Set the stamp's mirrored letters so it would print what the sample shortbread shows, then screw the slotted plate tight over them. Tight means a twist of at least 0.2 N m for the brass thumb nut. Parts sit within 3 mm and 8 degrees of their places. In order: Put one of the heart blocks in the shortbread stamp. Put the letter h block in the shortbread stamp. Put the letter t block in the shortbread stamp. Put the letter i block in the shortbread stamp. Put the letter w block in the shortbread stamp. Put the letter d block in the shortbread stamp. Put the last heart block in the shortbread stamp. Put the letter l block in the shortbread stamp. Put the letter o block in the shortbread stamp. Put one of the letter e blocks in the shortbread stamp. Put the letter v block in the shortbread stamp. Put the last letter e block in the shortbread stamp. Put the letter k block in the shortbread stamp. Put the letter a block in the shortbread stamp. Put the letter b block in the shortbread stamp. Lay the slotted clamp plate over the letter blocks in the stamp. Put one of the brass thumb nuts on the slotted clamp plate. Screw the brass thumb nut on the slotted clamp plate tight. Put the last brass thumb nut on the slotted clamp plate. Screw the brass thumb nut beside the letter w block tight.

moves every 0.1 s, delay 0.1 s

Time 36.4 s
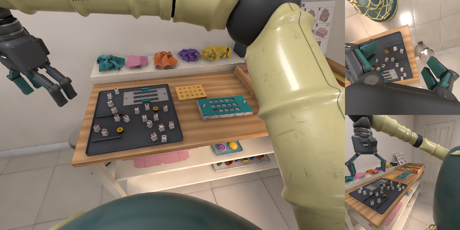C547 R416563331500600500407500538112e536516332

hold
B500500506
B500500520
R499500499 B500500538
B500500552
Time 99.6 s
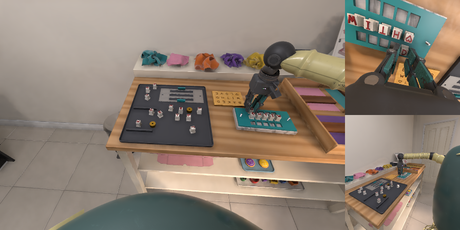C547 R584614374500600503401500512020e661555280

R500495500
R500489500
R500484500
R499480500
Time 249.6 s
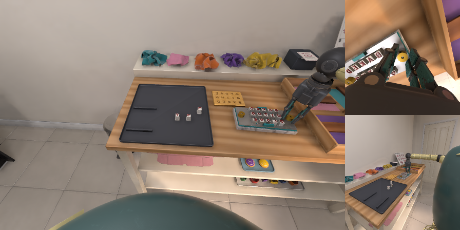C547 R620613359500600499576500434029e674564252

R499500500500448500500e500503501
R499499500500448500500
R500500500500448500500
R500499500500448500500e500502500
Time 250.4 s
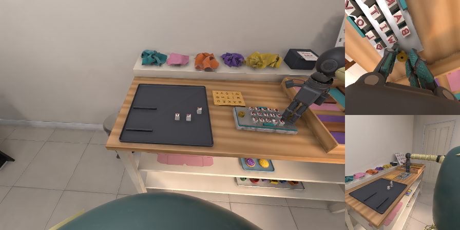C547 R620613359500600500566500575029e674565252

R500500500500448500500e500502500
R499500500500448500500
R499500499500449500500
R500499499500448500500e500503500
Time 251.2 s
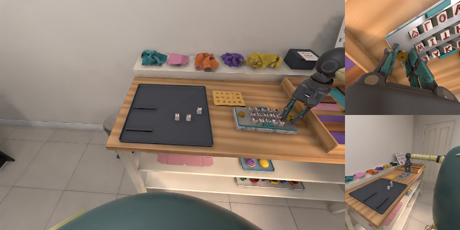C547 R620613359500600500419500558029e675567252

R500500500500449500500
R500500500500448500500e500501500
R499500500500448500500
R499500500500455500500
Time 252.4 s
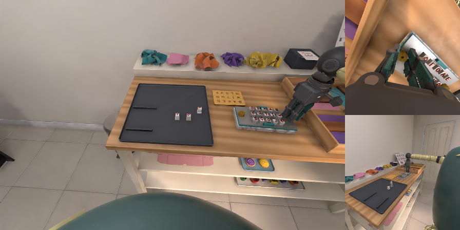C547 R620612358500600500404500471022e674567252

R499500501500507500500
R499500501500526500493
R499500501500543500500e500499500
R499500501500551500504
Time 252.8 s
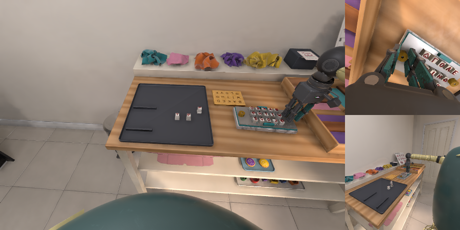C547 R620612358500600500400500506022e674567252

R499500501500552500500e500501501
R499500501500553499500
R499500501500553500500
R499500501500552500500e500500500
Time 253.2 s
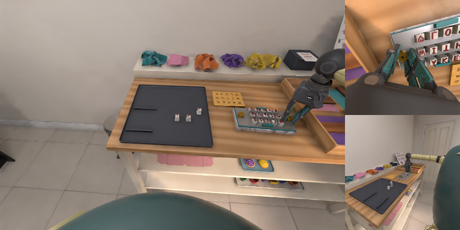C547 R620614358500600500434500575022e674568252

R499500500500552500500
R499500501500553500500
R499500501500553499500e500498500
R499500501500552499500
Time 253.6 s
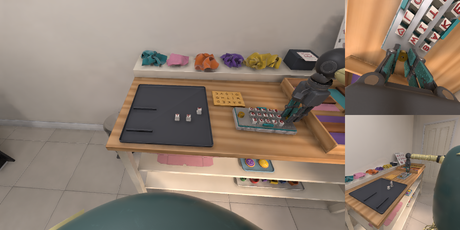C547 R620613358500600500506500600022e674566252

R499500501500552500500
R500500501500552500500e500499500
R500500501500552500500
R500500501500552500500
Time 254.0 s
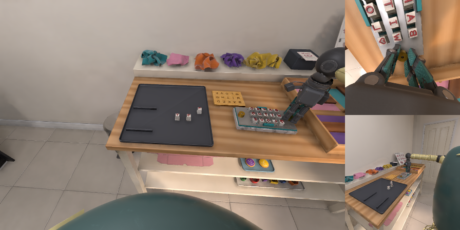C547 R620613358500600499575500566022e674565252

R500500501500552500500e500500500
R500500501500552500500
R500500501500552500500
R500500501500552499500e500498500
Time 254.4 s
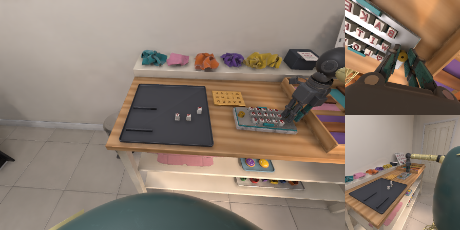C547 R620613358500600499600500495022e674564252

R500500501500552499500
R499500500500552500500
R499500500500552500500e500498499
R499500500500552499500
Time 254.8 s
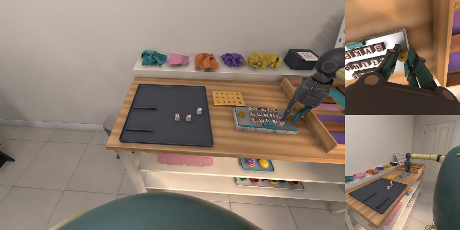C547 R620613358499600499567500426022e674563252

R499500500500552499500e500500500
R499500500500552500500
R499500500500552500500
R499500500500552500500e499499502
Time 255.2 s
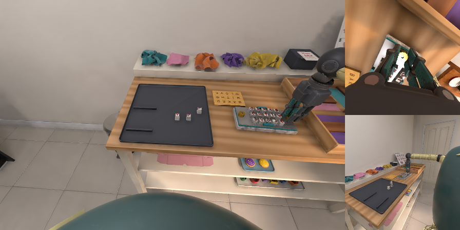C547 R620613358500600500495500400022e674562251

R500500501500552500500
R500500501500551500515
R500500501500534500507
R499500500500513500500
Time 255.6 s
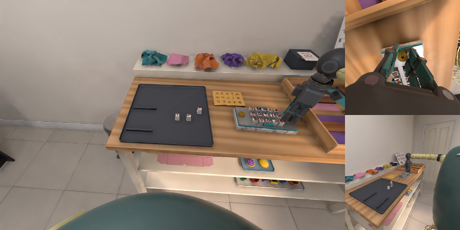C547 R620613359499600500432500427031e674561251

hold
R500499500500499500500
R500499500500482500500e500504501
R499500500500461500500
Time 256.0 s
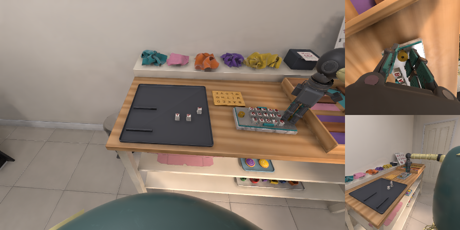C547 R620613358499600500439500420029e674561251

R499500500500451500500
R499499500500449500500e500503501
R499499500500448500500
R500500500500448500500e500504501
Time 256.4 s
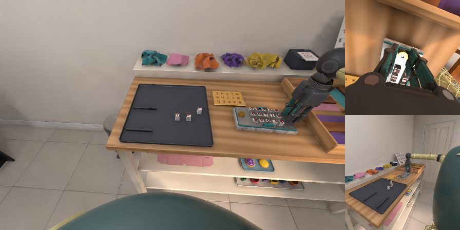C547 R620613358499600500511500401029e674562252

R500500500500448500500
R500500500500448500500
R499499500500448500500e500503501
R499499500500448500500
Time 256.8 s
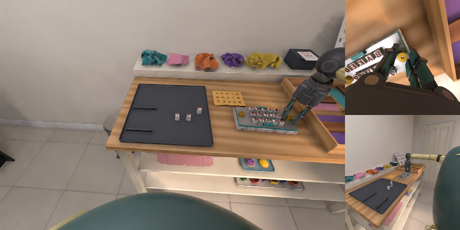C547 R620613358500600499584500445029e674563252

R499500500500448500500
R500500500500448500500e500504501
R499500500500448500500
R499500500500449500500
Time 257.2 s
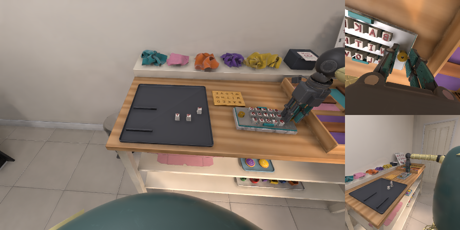C547 R620613358500600499599500511029e674565252

R499499500500448500500e500502500
R500499500500448501500
R500500500500449501500
R500499500500449500500e500503501
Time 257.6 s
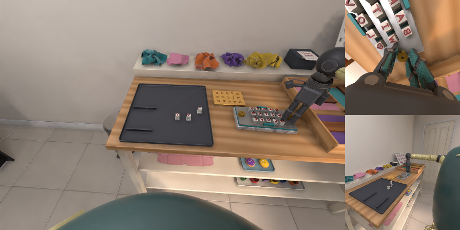C547 R620612358500600500563500578029e674564252

R499500500500448500500
R499501500500448500500
R500500500500448500500e500502500
R500499500500448500500
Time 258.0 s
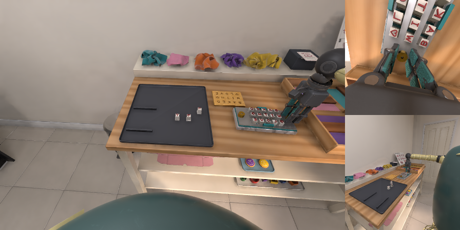C547 R620613358500600500480500598029e674566252

R499500500500449500500e500505501
R499499500500448500500
R499500500500448500500
R500500500500448500500e500503500
